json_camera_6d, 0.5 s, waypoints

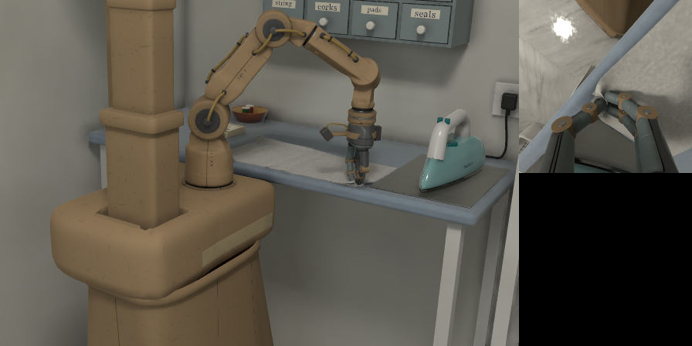R 215 12 1525, -2 96 29, -22 -29 93, 0, tips 0 -6 120, 10 6 122, -10 6 122. Camera 472, 3 -95 -30
{"arm": {"position": [0.215, 0.012, 1.525], "rotation": [-0.975, 0.042, -0.217, -0.220, -0.289, 0.932], "gripper": 0.000, "thumb": [0.000, -0.006, 0.120], "index": [0.010, 0.006, 0.122], "middle": [-0.010, 0.006, 0.122]}}

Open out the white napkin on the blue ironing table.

{"arm": {"position": [0.226, -0.020, 1.532], "rotation": [-0.975, 0.041, -0.217, -0.220, -0.289, 0.932], "gripper": 0.000, "thumb": [0.000, -0.001, 0.118], "index": [0.010, 0.003, 0.121], "middle": [-0.010, 0.001, 0.120]}}
